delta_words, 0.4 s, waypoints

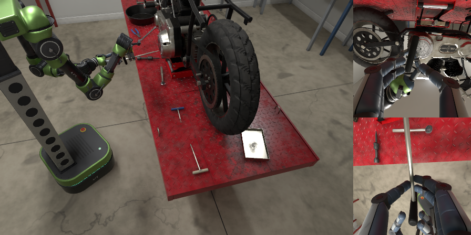R -276 925 1325, 10 95 29, 28 26 -93, 3, tips 0 -10 144, 12 10 146, -12 10 147. L -357 922 1308, 97 0 24, -24 -5 97, 28, tips 0 23 146, 12 -22 146, -12 -22 146. Base. Camera 1906, 2 76 65, 100 -2 0

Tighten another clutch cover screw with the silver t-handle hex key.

R left 1 down 1 away 2 tipnear 1 ccw 1 tipleft 6 close 3t500512495i500490495m500489495 L left 5 up 5 near 2 tipnear 50 tipright 12 close 1t500500500i500500500m500500500 B500500500
